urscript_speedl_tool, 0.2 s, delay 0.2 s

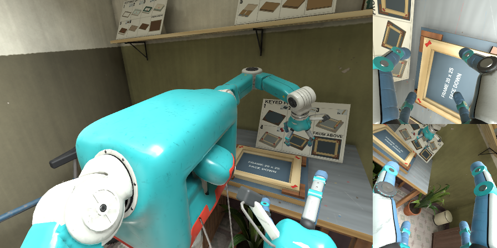R 172 265 212, 64 24 72, 76 -7 -65, 126, tips 0 -73 123, 72 0 123, 0 72 123, -72 0 123. L 448 411 749, 25 91 33, 44 19 -87, 95, tips 0 54 123, 54 0 123, 0 -54 123, -54 0 123. Base. Camera 620, -3 39 92, 100 8 0

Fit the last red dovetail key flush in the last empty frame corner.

speedl(in_tool([0.000, 0.000, 0.000, 0.00, 0.00, 0.00]), a=5) # right
rq_move(0) # right
set_thumb([0.000, 0.000, 0.000]) # right
set_index([0.000, 0.000, 0.000]) # right
set_middle([0.000, 0.000, 0.000]) # right
set_ring([0.000, 0.000, 0.000]) # right
speedl(in_tool([0.021, -0.018, 0.011, 0.05, 0.08, 0.00]), a=5) # left
rq_move(63) # left
set_thumb([0.000, 0.000, 0.000]) # left
set_index([0.000, 0.000, 0.000]) # left
set_middle([0.000, 0.000, 0.000]) # left
set_ring([0.000, 0.000, 0.000]) # left
set_base([0.000, 0.000, 0.00])
